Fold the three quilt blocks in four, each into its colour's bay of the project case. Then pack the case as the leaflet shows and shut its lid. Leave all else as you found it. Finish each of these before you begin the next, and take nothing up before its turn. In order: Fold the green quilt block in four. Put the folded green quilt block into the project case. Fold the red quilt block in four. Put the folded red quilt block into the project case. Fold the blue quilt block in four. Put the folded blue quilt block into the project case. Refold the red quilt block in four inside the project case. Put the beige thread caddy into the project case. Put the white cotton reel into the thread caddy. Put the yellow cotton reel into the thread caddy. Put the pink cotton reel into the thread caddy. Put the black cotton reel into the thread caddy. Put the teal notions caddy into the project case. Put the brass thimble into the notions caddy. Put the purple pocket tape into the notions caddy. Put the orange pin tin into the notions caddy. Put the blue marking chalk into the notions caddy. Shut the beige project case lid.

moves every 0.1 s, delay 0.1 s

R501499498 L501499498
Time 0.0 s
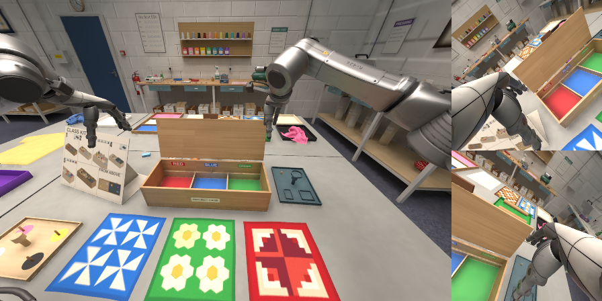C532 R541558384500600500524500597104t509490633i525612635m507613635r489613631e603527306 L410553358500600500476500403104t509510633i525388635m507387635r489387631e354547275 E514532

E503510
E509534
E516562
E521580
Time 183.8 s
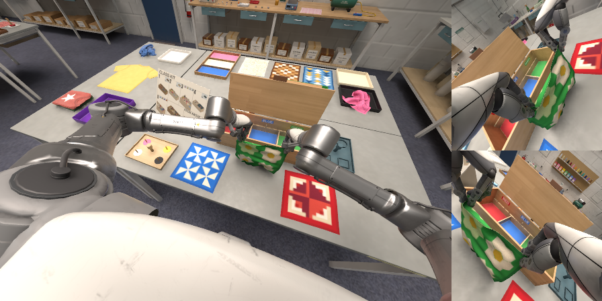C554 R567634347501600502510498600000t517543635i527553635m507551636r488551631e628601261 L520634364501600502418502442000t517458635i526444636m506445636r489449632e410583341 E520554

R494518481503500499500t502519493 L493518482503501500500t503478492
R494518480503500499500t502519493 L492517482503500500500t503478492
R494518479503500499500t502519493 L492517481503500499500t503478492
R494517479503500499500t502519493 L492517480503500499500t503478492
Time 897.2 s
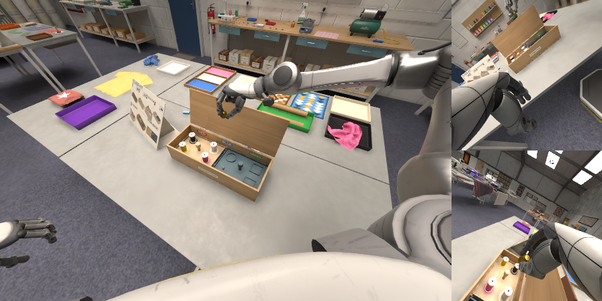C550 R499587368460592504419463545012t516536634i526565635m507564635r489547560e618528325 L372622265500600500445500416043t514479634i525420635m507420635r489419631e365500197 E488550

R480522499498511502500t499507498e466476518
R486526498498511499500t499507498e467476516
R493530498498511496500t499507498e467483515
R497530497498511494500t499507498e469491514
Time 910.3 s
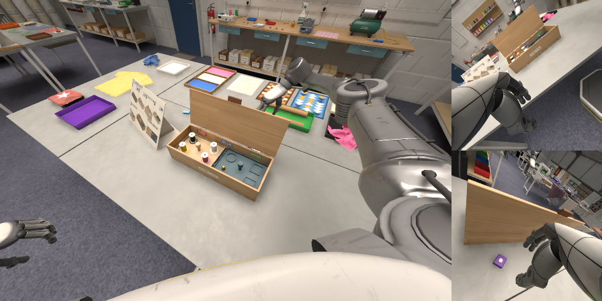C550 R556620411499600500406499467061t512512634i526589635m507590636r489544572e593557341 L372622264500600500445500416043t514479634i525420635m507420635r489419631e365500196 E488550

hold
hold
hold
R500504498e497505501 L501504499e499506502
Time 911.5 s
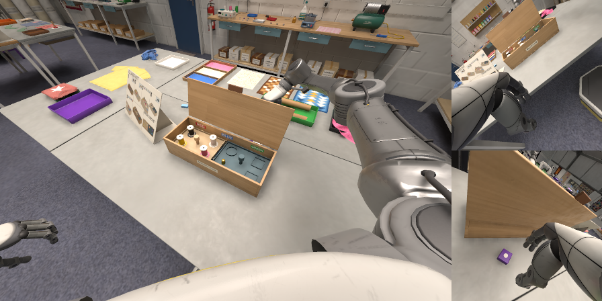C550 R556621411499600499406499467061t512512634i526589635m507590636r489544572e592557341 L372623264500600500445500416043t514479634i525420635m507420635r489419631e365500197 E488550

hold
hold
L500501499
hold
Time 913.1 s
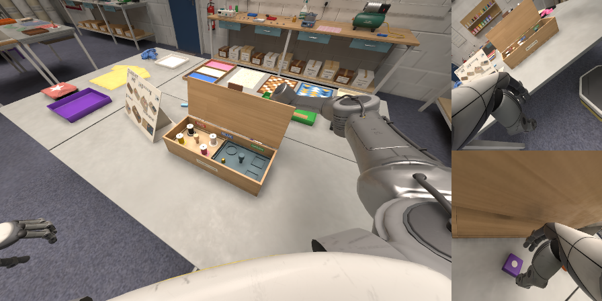C550 R544644401499600499406499467061t512512634i526589635m507590636r489544572e595567338 L372622264500600500445500416043t514479634i525420635m507420635r489419631e365500197 E488550

hold
hold
R501503498
R501508498
R501512498
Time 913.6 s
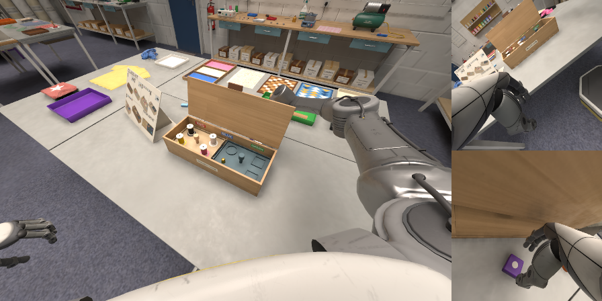C550 R544645401499600500406499467061t512512634i526589635m507590636r489544572e595568338 L372622264500600500445500416043t514479634i525420635m507420635r489419631e365500197 E488550

R501513498
R501514498
R500515498501499499500
R501515498
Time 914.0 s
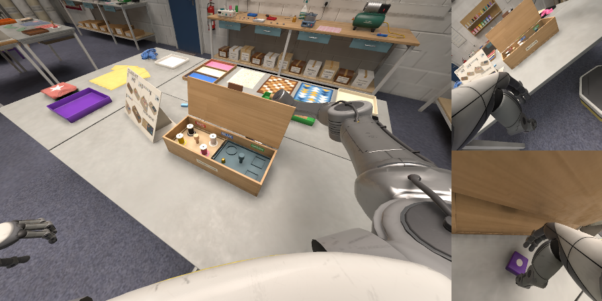C550 R544651400498600499406498467061t512512634i526589635m507590636r489544572e593572338 L372622264500600500445500416043t514479634i525420635m507420635r489419631e365500197 E488550

R501514498
R501511498500500500500
R501508498
R501504498
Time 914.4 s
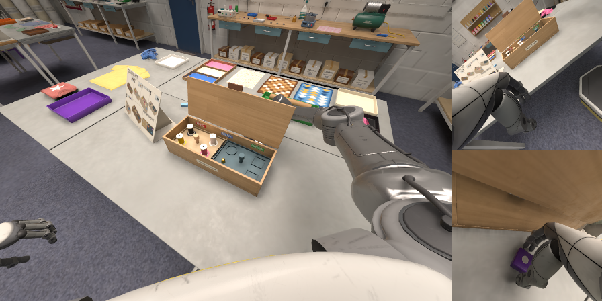C550 R544657400499600500406499466061t512512634i526589635m507590636r489544572e590576338 L372622264500600500445500416043t514479634i525420635m507420635r489419631e365500197 E488550

hold
hold
Rt501503500i500498500m500498500
Rt501507500i500495500m500494500
Rt502509500i500491500m500491500
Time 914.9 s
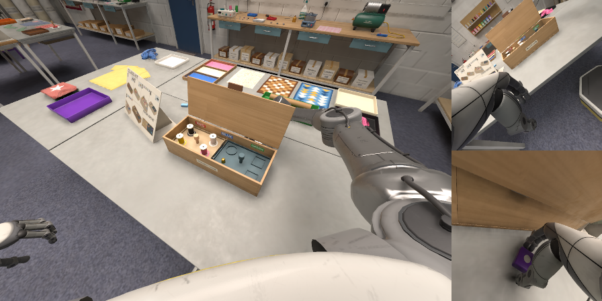C550 R544659400499600500406499466060t512513634i526589635m507589636r489544572e590577338 L372622264500600500445500416043t514479634i525420635m507420635r489419631e365500197 E488550

Rt501504500i500494500m500495500
Rt501504500i500495500m500494500
Rt500500499i500499500m500499500
Rt500505499i499498500m499497499r500500499
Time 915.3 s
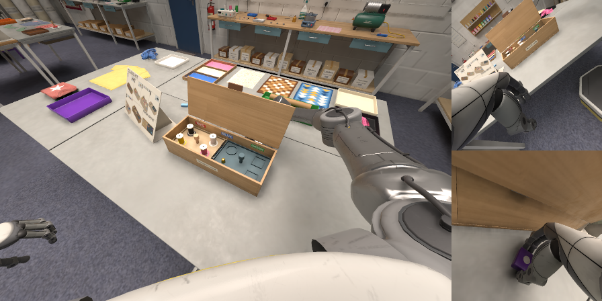C550 R544659400499600500406499466046t513519634i526581635m507581636r489544572e590577338 L372622264500600500445500416043t514479634i525420635m507420635r489419631e365500197 E488550

R501500499t501510498i499496499m499496498r500500497
Rt501512498i499495499m500495498
Rt500511499r500500497
Rt500511498i500494499m500495499r500500497
Rt500511498r500500497
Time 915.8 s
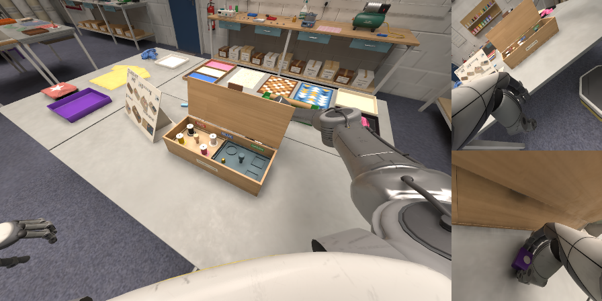C550 R544659400499600500406499466044t514521634i525581635m507581635r489544568e590577338 L372622264500600500445500416043t514479634i525420635m507420635r489419631e365500197 E488550

Rt500511498r500500497
Rt500511499r500501497
Rt500511499r500501497
Rt500511498r500501497
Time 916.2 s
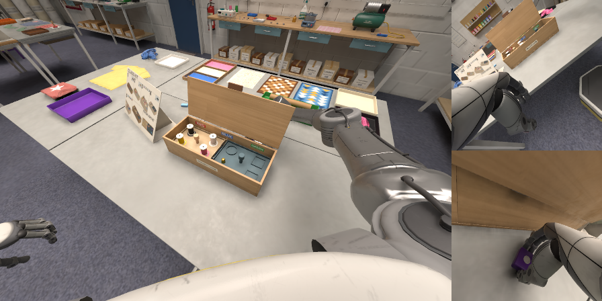C550 R544659400499600500406499466044t514521634i526580635m507581635r489544564e590577338 L372622264500600500445500416043t514479634i525420635m507420635r489419631e365500197 E488550

Rt500511498
Rt500511498r500501498
Rt500511498
Rt500511498r500501499
Rt500511498
R500498499t500511498
R500492499t500511498
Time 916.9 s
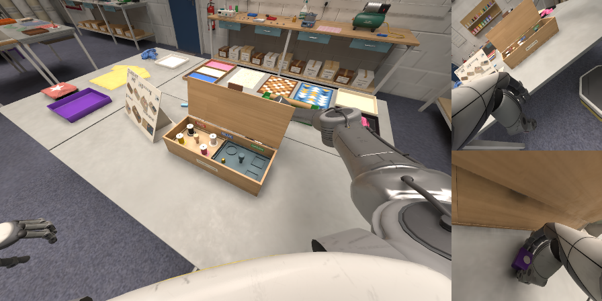C550 R544659400499600500406499466044t514521634i526580635m507581635r489546560e590577338 L372622264500600500445500416043t514479634i525420635m507420635r489419631e365500197 E488550

R501484500t500511498
R502476500t500511498
R502471501t500511498
R502470502500500501500t500511498
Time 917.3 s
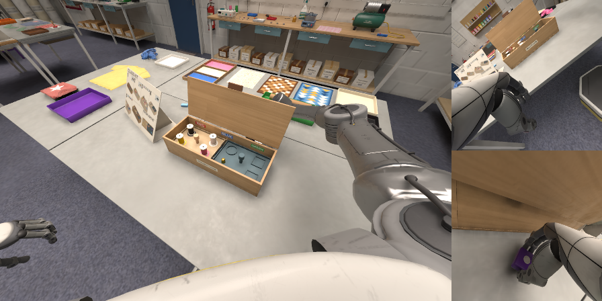C550 R544653400500600500406500466044t514521634i526580635m507581635r489546560e593573338 L372622264500600500445500416043t514479634i525420635m507420635r489419631e365500197 E488550

R503471502t499511498
R505472503t499511498
R506474503t499511498
R508474505t499511498
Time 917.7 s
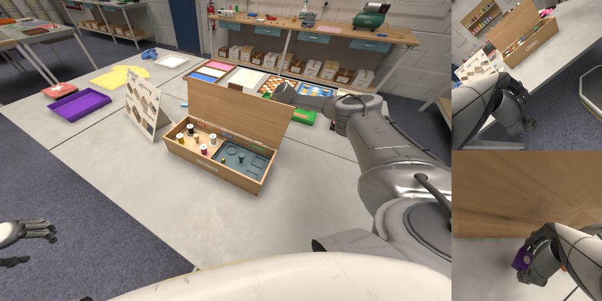C550 R545641402499600500406499466044t514521634i526580635m507581635r489546560e596566338 L372622264500600500445500416043t514479634i525420635m507420635r489419631e365500197 E488550

R510474506t499511498
R512475508t499511498
R514475509t499511498
R515476510t499511498
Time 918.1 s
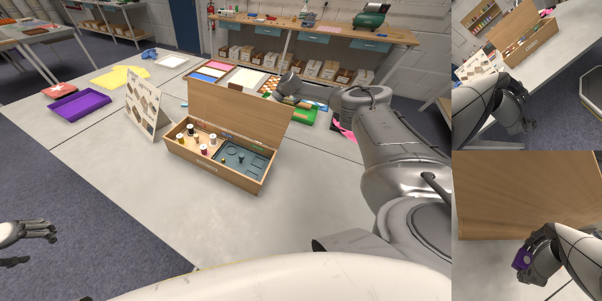C550 R549630405499600500406499466044t514521634i526580635m507581635r489546560e597560339 L372622264500600500445500416043t514479634i525420635m507420635r489419631e365500197 E488550

R516477510t499511498
R514482508t499511498
R511487506t499511498
R506493503t499511498
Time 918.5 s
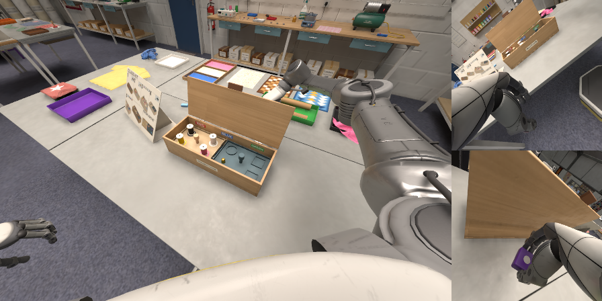C550 R555621409498600500406498467044t514521634i526580635m507581635r489546560e595557340 L372622264500600500445500416043t514479634i525420635m507420635r489419631e365500197 E488550

Rt499511498
R501499499t499511498
Rt499511498
Rt499511498
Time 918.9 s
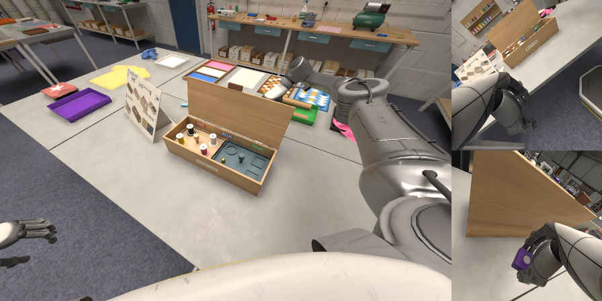C550 R557619411499600500406499466044t514521634i526580635m507581635r489546560e593557341 L372622264500600500445500416043t514479634i525420635m507420635r489419631e365500197 E488550

R501499498t499511498
R501496498t499511498 L500496499
R501491498t499511498e496492501 L500490499e500492501
R501484498t499511498e495485502 L501484499e498485502
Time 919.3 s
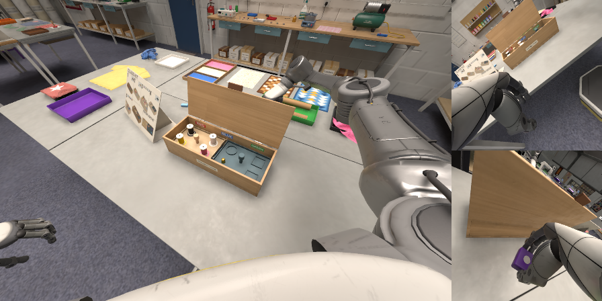C550 R557619411499600500406499466044t514521634i526580635m507581635r489546560e593557341 L371621264500600500445500416043t514479634i525420635m507420635r489419631e365500196 E488550

R500478498t498511498e495481502 L501479498e498480503
R500475498t498511498e496479501 L501475498e500477501
R500470498t498511498e497476501 L500471499e503475499
R501474499t498511498e496478502 L500475499e501478501
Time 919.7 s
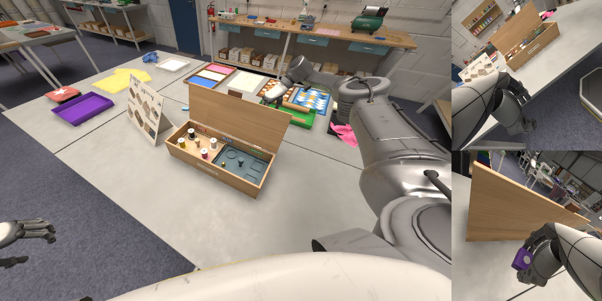C550 R557618411499600500406499466044t514521634i526580635m507581635r489546560e593557341 L372621264500600500445500416043t514479634i525420635m507420635r489419631e366501196 E488550

R501478498t498511498e495482502 L501479499e499481502
R500479498t498511498e495483501 L500479499e498481502
R500478498t498511498e496481501 L500478499e498479502
R500477498t498511498e496479502 L500476499e499478502
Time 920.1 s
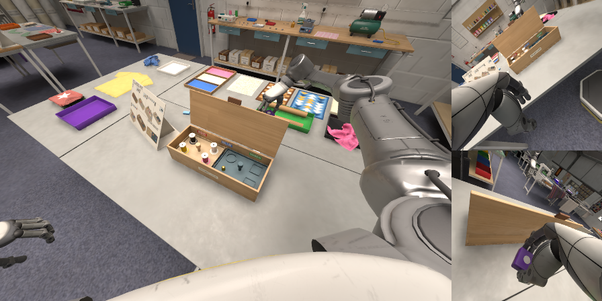C550 R557617411499600500406499466044t514521634i526580635m507581635r489546560e594557341 L372620264500600500445500416043t514479634i525420635m507420635r489419631e366500196 E488550

R501477498t498511498e496479502 L501476499e499478501
R501477498t498511498e495480502 L501478498e498479502
R500477498t498511498e495480502 L501478499e498479503
R500477499t498511498e495481502 L500478499e499479502
